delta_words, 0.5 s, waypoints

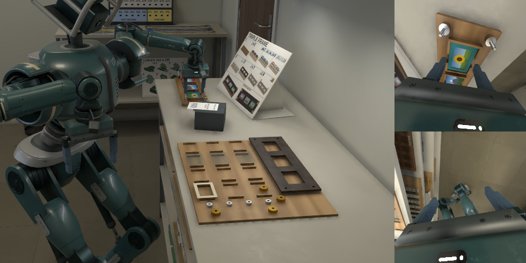R -258 573 1127, 0 100 0, -84 0 -55, 110. L 3 662 2024, -4 96 28, -99 0 -13, 64. Base. Camera 1513, 1 39 92, 100 -3 0

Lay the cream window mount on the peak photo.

R right 0 L right 14 up 78 near 55 tipnear 1 open 6 B500500500
